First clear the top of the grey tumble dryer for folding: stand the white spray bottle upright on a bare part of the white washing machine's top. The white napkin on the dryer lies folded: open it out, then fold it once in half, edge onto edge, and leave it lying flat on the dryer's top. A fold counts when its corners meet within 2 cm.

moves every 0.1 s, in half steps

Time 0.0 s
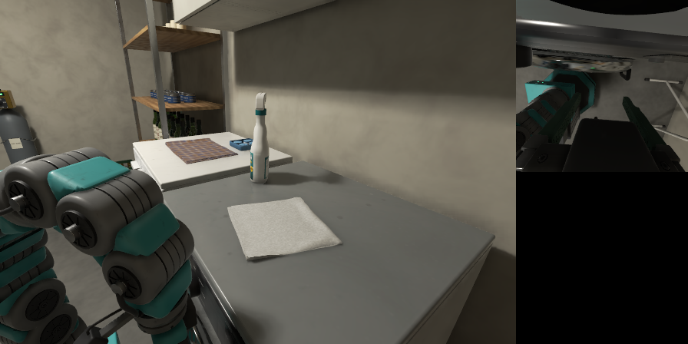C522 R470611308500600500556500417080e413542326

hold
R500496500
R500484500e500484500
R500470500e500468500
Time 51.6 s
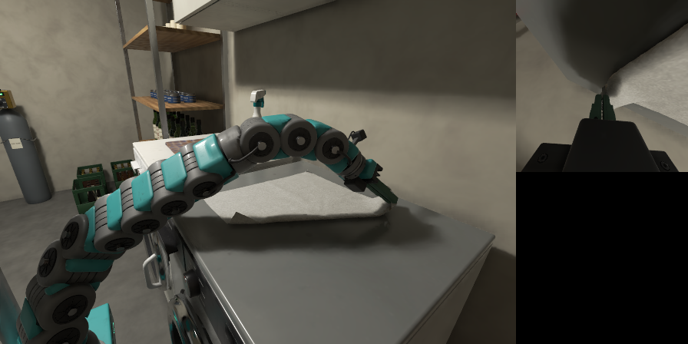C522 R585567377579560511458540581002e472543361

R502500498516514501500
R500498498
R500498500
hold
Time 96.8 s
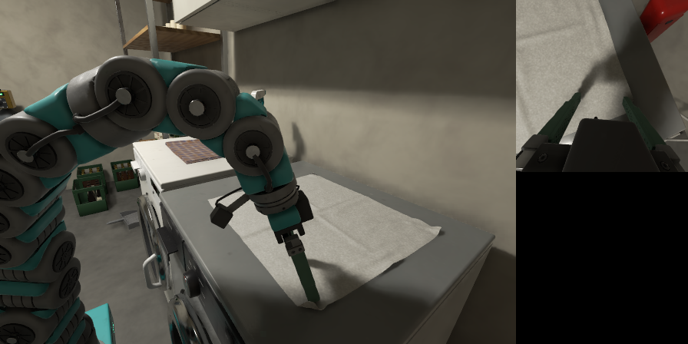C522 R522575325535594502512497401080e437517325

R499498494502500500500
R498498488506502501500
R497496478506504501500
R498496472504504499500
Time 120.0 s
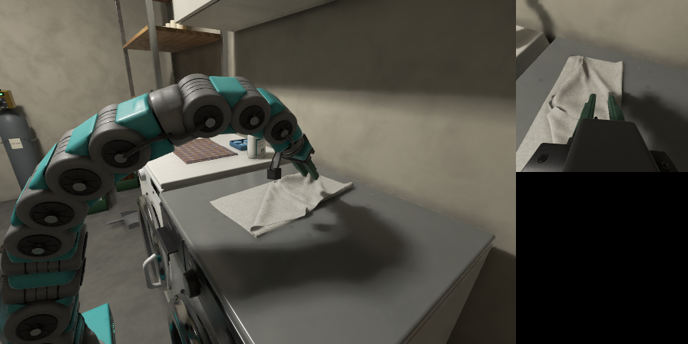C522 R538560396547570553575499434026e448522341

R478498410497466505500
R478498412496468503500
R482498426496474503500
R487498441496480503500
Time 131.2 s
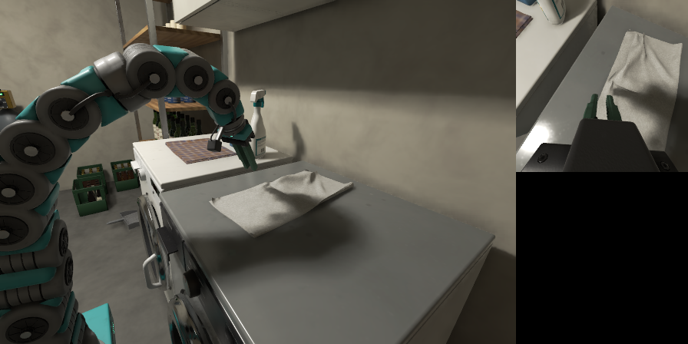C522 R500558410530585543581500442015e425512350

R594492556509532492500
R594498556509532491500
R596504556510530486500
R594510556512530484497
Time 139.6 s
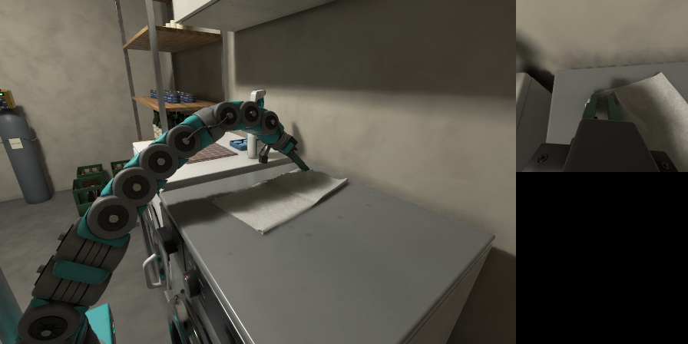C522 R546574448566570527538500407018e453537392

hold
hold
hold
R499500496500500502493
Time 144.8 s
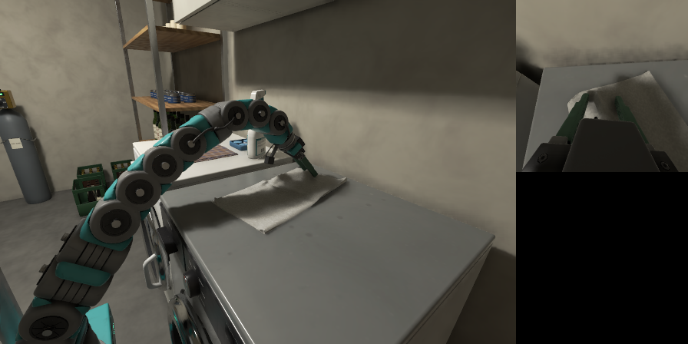C522 R549574442561574528541501409050e458536387

R500498498500500500500
hold
hold
hold
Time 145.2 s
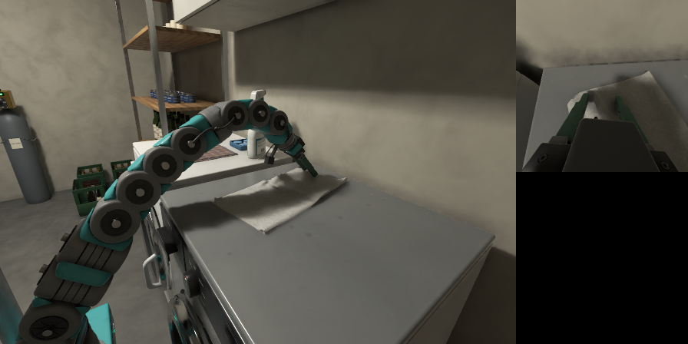C522 R549574442561574528541501409050e458536387

hold
hold
R500502498500500502500
R500504498500500502507
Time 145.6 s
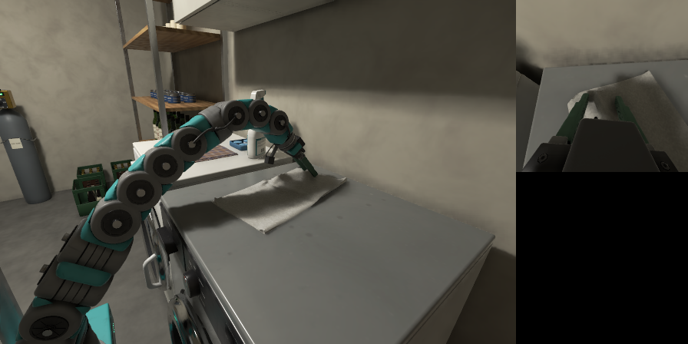C522 R549574442561574528541502409050e458536387

R498504500
R497504505500500500514
R497504507
R497504505
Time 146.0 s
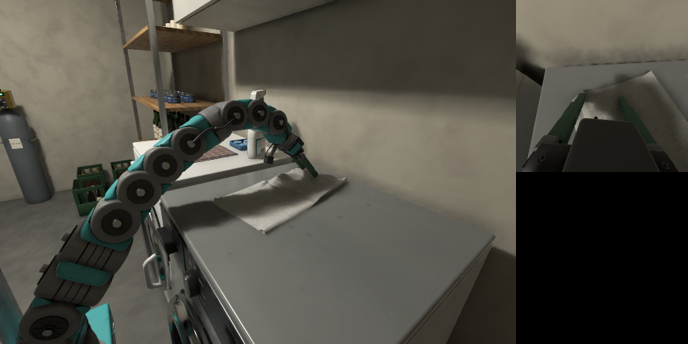C522 R548574443561574528541501409064e458536388

hold
hold
hold
R500482500500500502497
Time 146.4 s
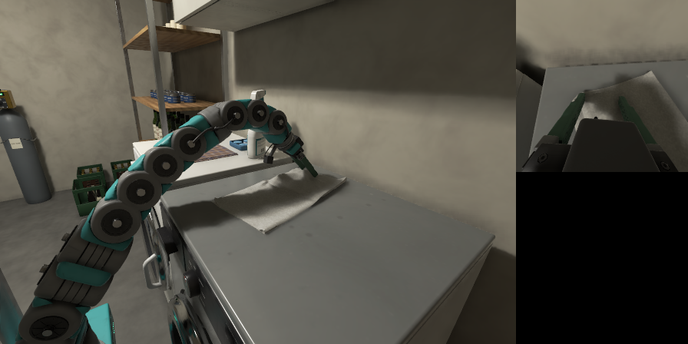C522 R548574443561574528541501409064e458536388

R496460499500500502490
R474456490500498502486
R446468480498498502471
R431476475497496505500
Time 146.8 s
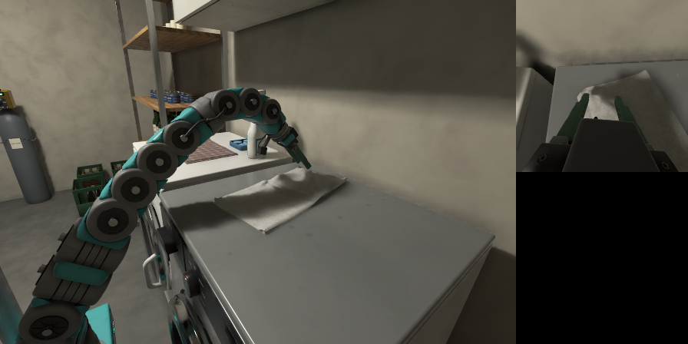C522 R543567441560575528541501409049e454533386

R429484475497496505477
R442494481497498505500
R457494485497498505500
R476496492
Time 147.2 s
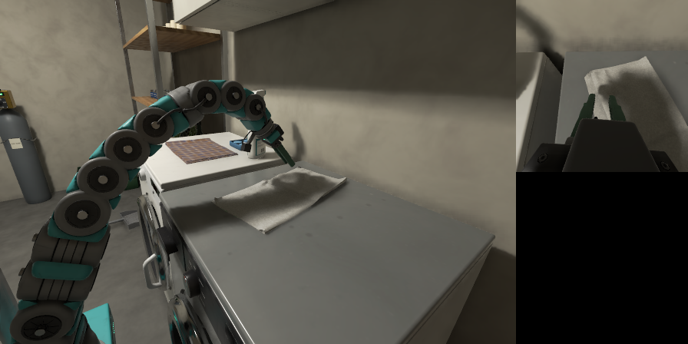C522 R529565437557577528544500410026e442525383

hold
R498498498
hold
hold
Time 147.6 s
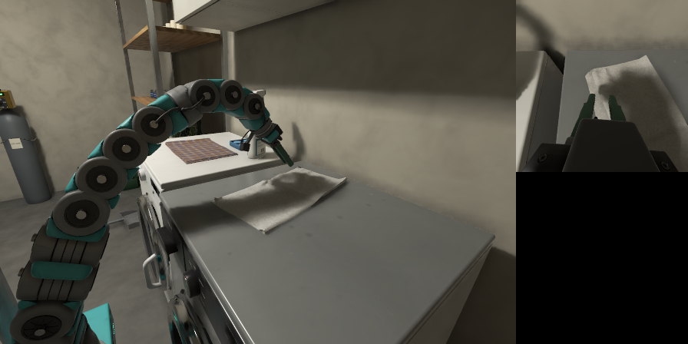C522 R529565437557578528544500410026e441525382

hold
R506504501498490500500
R513510504496478503503
R517514503497470505500
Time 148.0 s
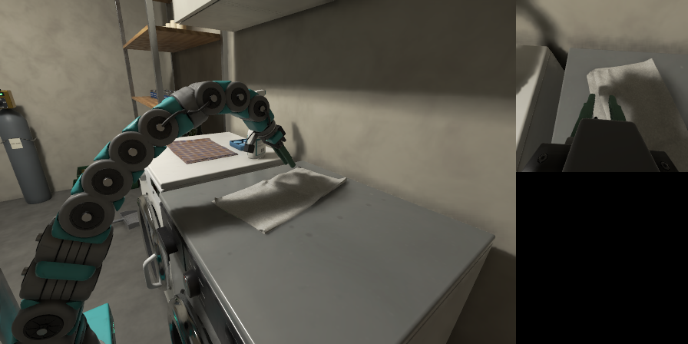C522 R530566438553579531551499414026e445526381

R517514503497468505500
R515516504499470504500
R513518506499474504500
R509522503498484502500
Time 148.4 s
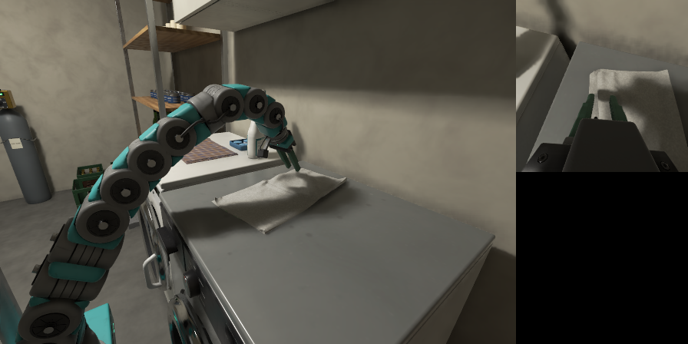C522 R533570439543581540569500427029e455529378

R502528500
R499518496
hold
hold
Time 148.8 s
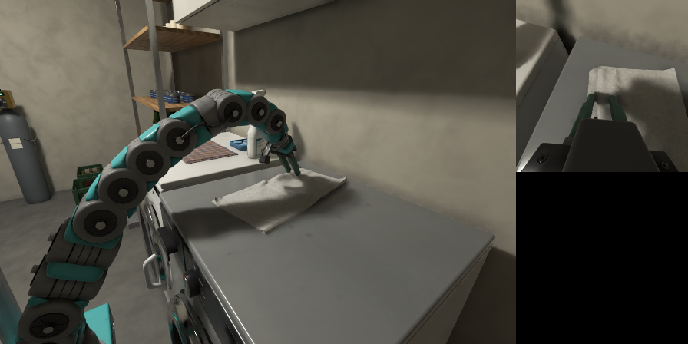C522 R534574439541581541571500429029e455529378

hold
R500498498500500500493
hold
hold
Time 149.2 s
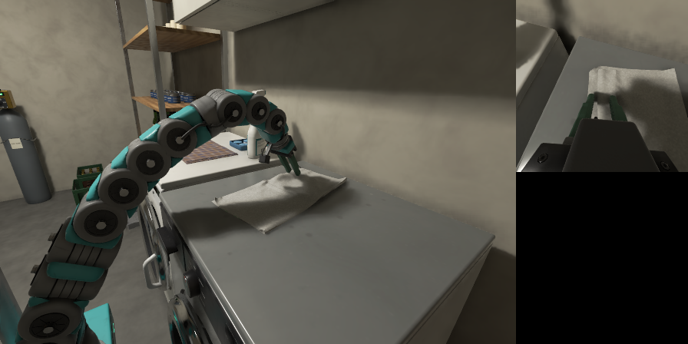C522 R534574440541581541571500429029e455529378

hold
hold
hold
hold
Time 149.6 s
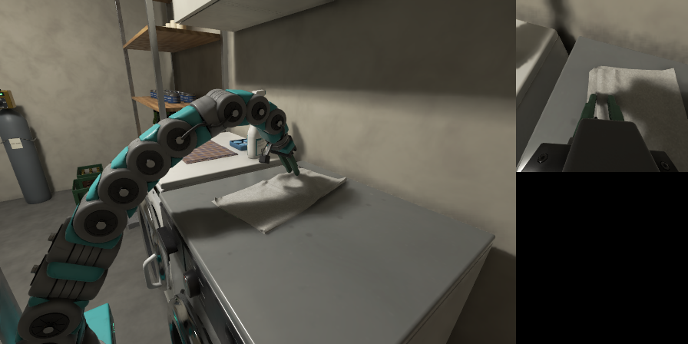C522 R534574439541581541570500429022e455529378

hold
hold
hold
hold
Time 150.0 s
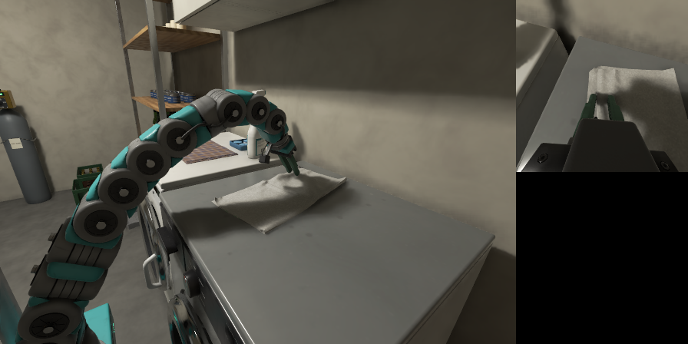C522 R534574439541581541570500429022e455529378

hold
hold
hold
hold
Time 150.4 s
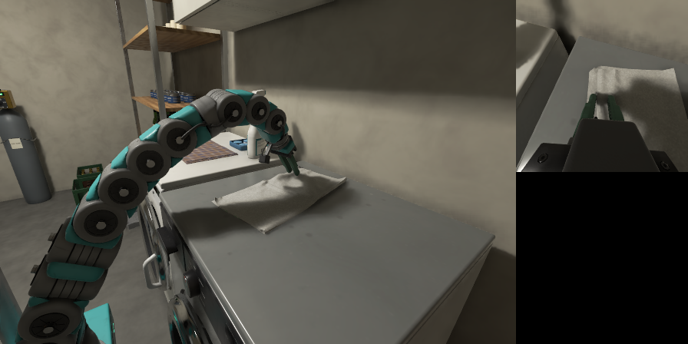C522 R534574439541581541570500429022e455529378

hold
hold
hold
hold
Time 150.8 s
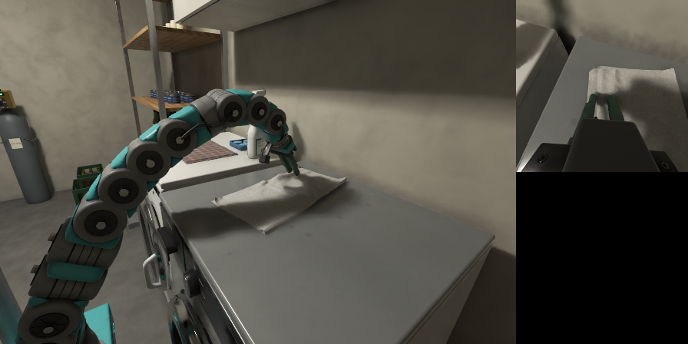C522 R534574439541581541570500429022e455529378

hold
hold
hold
hold
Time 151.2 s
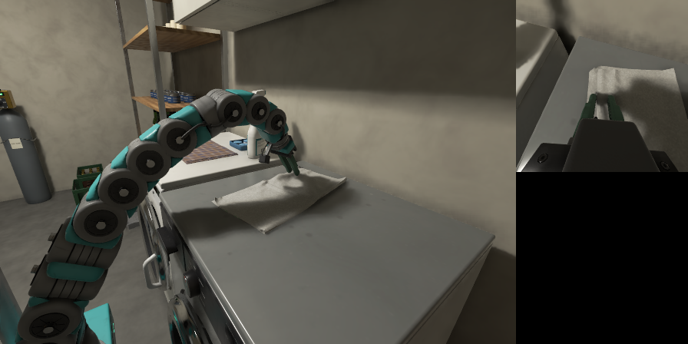C522 R534574439541581541570500429022e455529378

hold
hold
hold
hold
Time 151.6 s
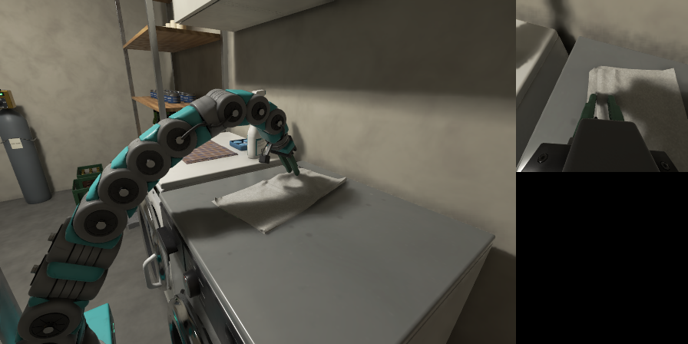C522 R534574439541581541570500429022e455529378

hold
hold
hold
hold
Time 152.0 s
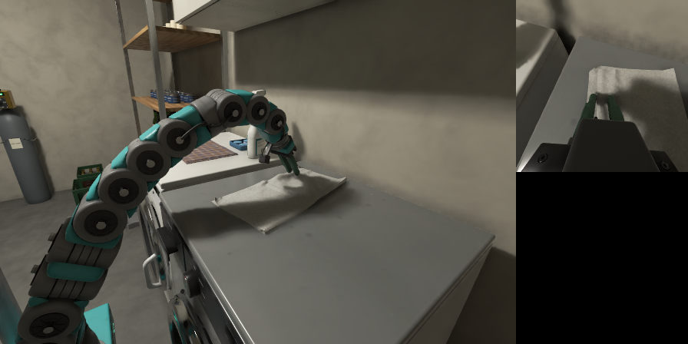C522 R534574439541581541570500429022e455529378

hold
hold
hold
hold
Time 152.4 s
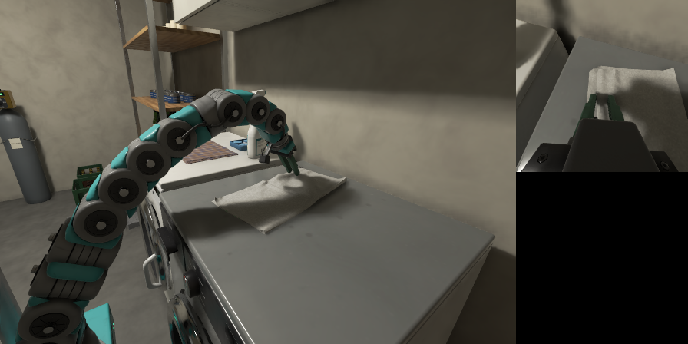C522 R534574439541581541570500429022e455529378

hold
hold
hold
hold
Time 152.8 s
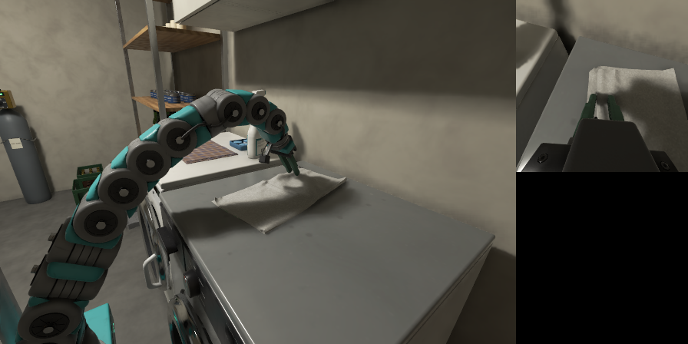C522 R534574439541581541570500429022e455529378

hold
hold
hold
hold
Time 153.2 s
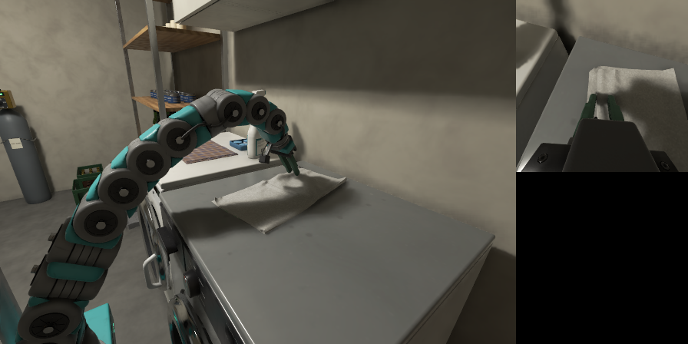C522 R534574439541581541570500429022e455529378

hold
hold
hold
hold
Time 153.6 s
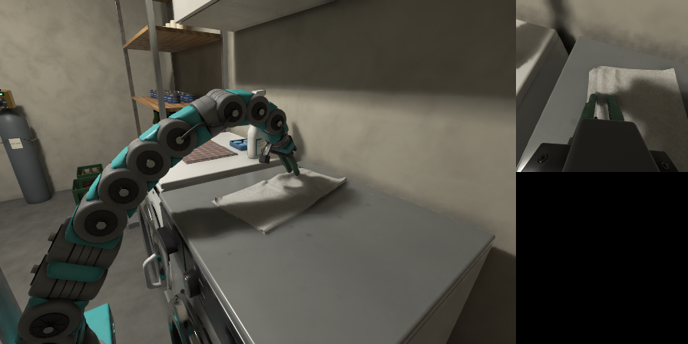C522 R534574439541581541570500429022e455529378

hold
hold
hold
R498498498500500500490
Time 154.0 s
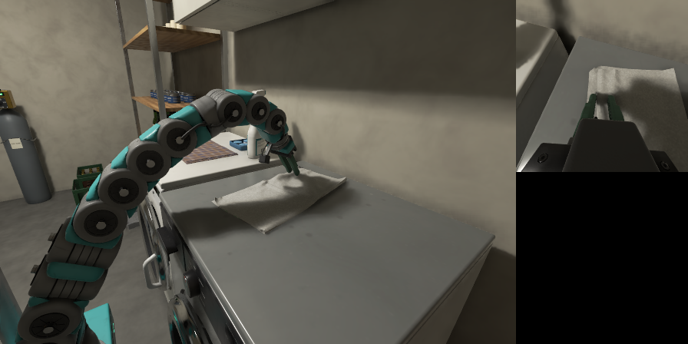C522 R534574439541581541570500429022e455529378

R498498498500500500490
R500498498500500500490
hold
R499498496502500500496
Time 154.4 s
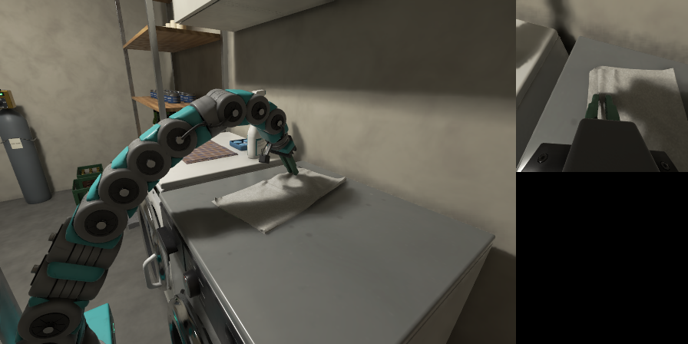C522 R534574440541581541570500429014e455529378

hold
R500496498
hold
R500498498500500500493
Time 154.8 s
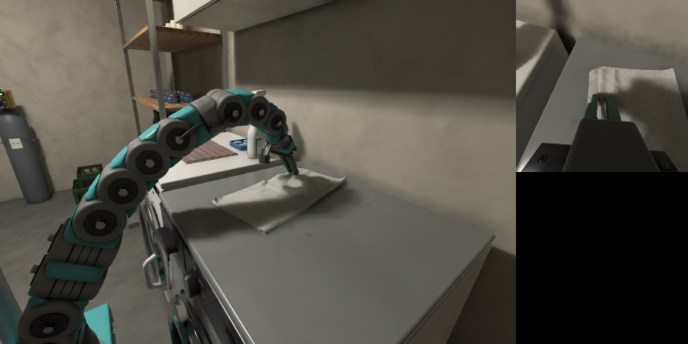C522 R534574440541581541570500429014e455529378

hold
hold
hold
hold
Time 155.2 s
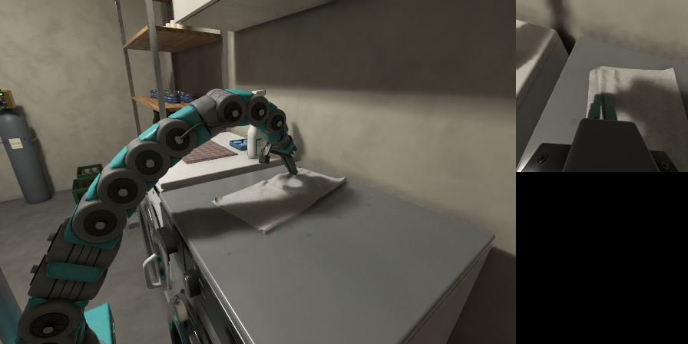C522 R534574439541581541570500429004e455529378

hold
R500498498500500500504
hold
R500498498500500500495
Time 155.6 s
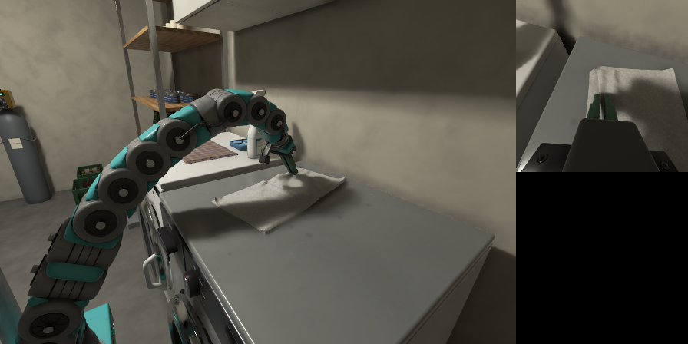C522 R534574440541581541571500429007e455529378

hold
hold
hold
hold
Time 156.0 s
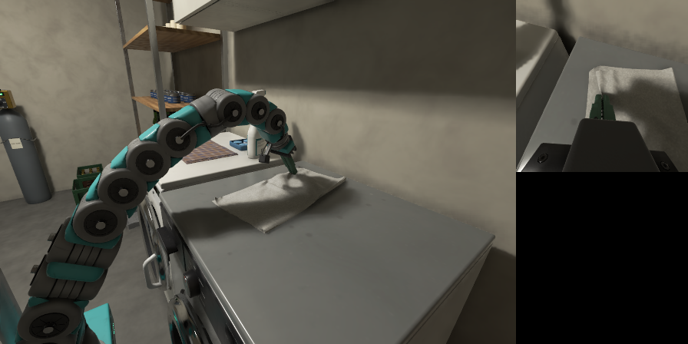C522 R534574439541581541570500429002e455529378

hold
hold
hold
hold
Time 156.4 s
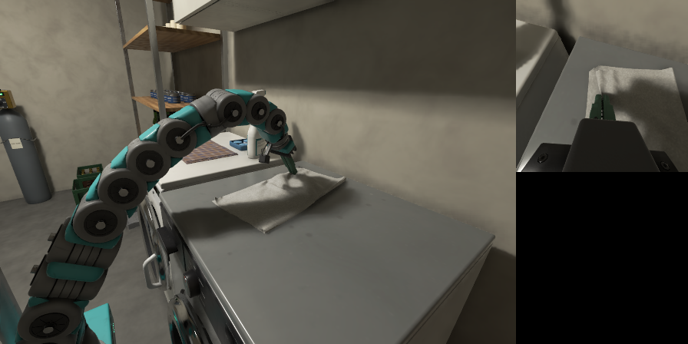C522 R534574440541581541571500429002e455529378

hold
hold
R500498500
hold
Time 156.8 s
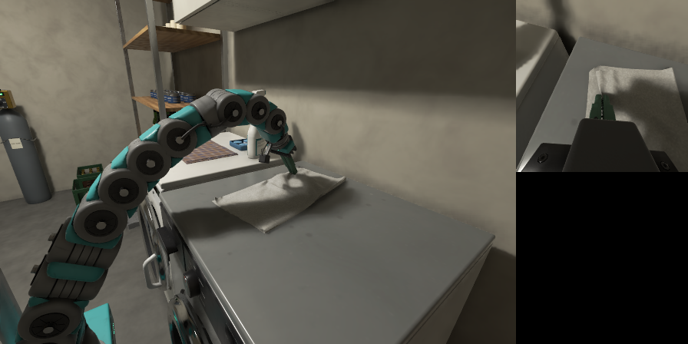C522 R534574440541581541571500429002e455529378

hold
hold
R499478496505500495500
R499456494509500492500
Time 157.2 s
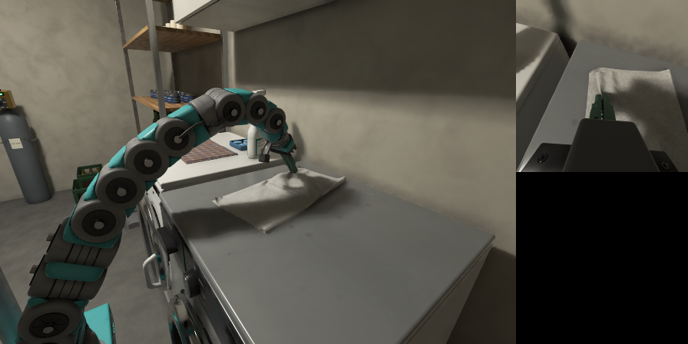C522 R534571439543579543570500429002e454529377

R497448494511500490500
R500458498509500491500
R500474498505500493500
R500488498
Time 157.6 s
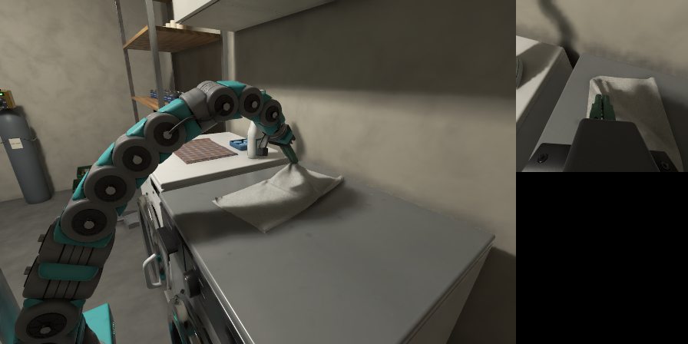C522 R534563439547575547570499429002e451526374

hold
hold
hold
hold
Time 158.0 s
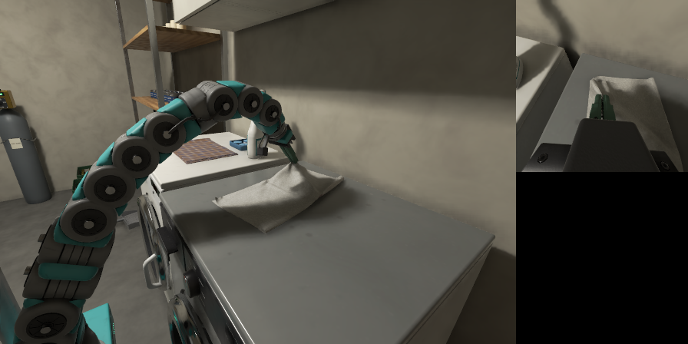C522 R534563439547575547570499429002e451526374

hold
R508510509500500502500
R515522518
R515526516498500502500
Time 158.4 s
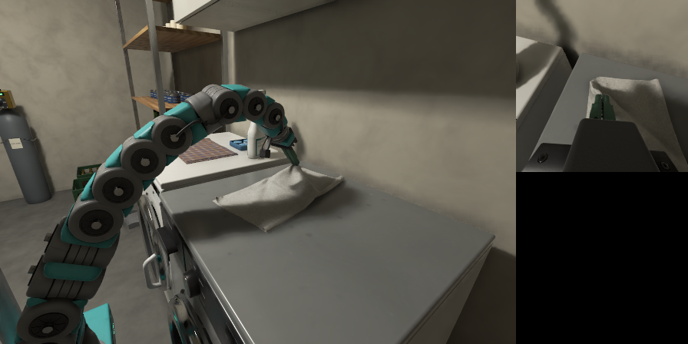C522 R536567442546576546570500429002e453528376

R507522507496500503500
R502522500497500505500
R502522498497500505500
R501512496496500503500
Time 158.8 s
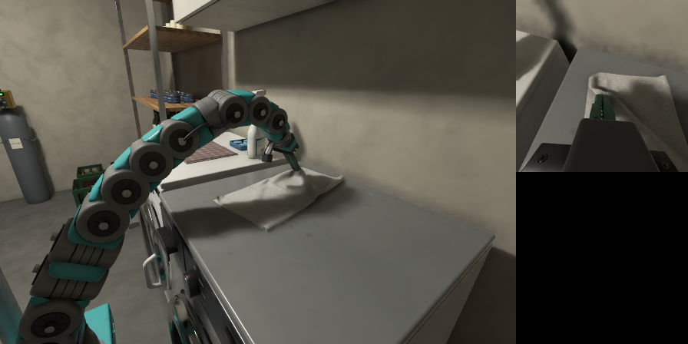C522 R537572442544578544571500429002e456530378

hold
R500500498
hold
hold
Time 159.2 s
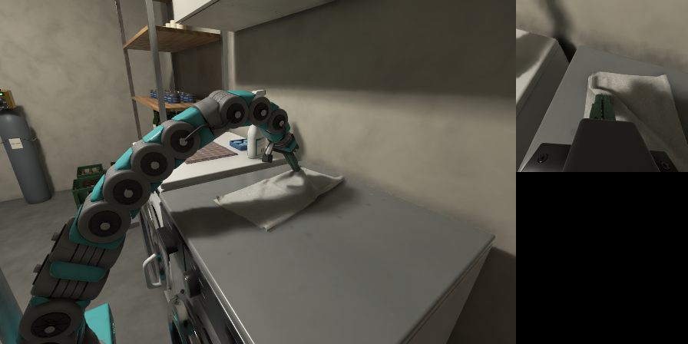C522 R537572442544579543570500429002e456530379

hold
hold
hold
R499498496500500500514
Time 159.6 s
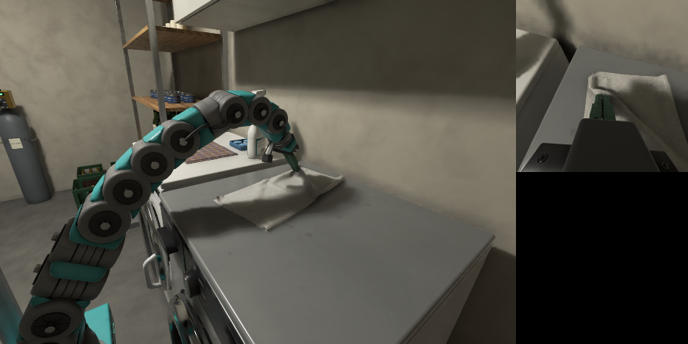C522 R537572442544579543570500429002e456530379

hold
R500498498
hold
hold
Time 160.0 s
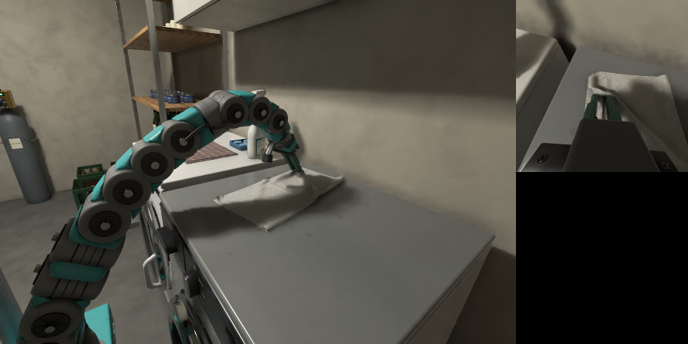C522 R537572442544579543570500429016e456530379

hold
R500496498
R500480498
R502460498502500500517
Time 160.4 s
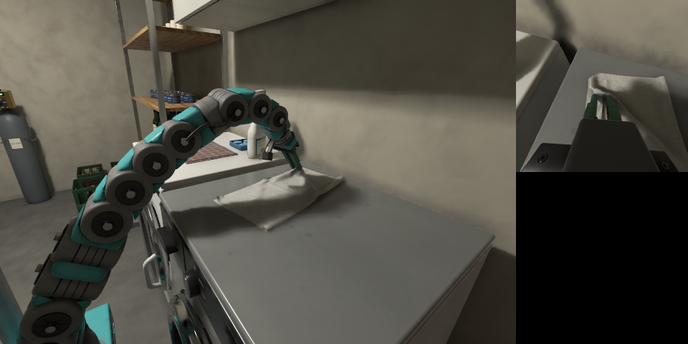C522 R537570442544579543570500429016e457530379

R509460505505504495500
R518472513511508490528
R519482517512510488500
R518486513512512488500
